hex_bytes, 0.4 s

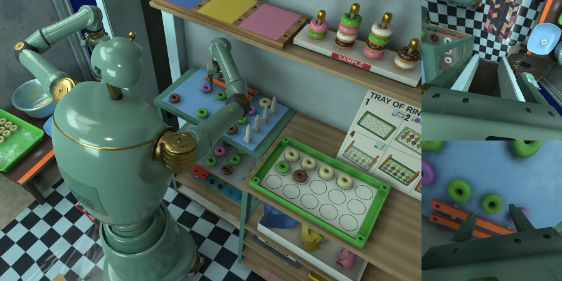R 11 1035 1159, 0 100 0, -100 0 -3, 68. L -503 936 1258, 0 100 0, -83 0 56, 110. Base. Camera 1105, -3 77 64, 100 3 0

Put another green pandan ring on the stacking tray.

8158018BB80080080060E800800800800800800000800800800
